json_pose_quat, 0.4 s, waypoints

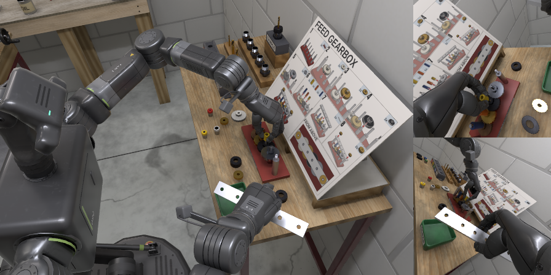R 508 -107 138, 25 28 -93, 62 69 37, 26, tips 15 25 124, 24 66 126, 5 67 125, -10 43 56, -22 42 51. L 595 134 98, 0 0 -100, -87 50 0, 7, tips 15 -36 124, 24 -57 126, 6 -58 125, -10 -42 56, -22 -42 51. Base. Camera 404 -448 782, 2 67 -74, 98 -14 -10
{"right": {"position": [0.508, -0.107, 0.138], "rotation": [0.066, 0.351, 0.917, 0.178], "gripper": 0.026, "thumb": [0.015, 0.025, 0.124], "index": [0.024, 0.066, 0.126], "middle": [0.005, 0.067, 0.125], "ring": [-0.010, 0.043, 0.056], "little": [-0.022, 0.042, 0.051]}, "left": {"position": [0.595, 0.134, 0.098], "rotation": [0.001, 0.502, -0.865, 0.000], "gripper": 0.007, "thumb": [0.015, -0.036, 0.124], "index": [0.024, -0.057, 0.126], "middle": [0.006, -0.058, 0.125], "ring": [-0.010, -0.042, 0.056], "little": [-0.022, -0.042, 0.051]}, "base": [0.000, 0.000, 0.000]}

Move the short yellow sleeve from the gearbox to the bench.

{"right": {"position": [0.507, -0.107, 0.138], "gripper": 0.011, "thumb": [0.018, 0.050, 0.116], "index": [0.022, 0.054, 0.121], "middle": [0.005, 0.057, 0.121], "little": [-0.021, 0.042, 0.051]}, "left": {"position": [0.594, 0.134, 0.117], "gripper": 0.000, "thumb": [0.016, -0.044, 0.121], "index": [0.023, -0.051, 0.124], "middle": [0.006, -0.054, 0.123], "ring": [-0.011, -0.043, 0.056], "little": [-0.021, -0.042, 0.051]}}
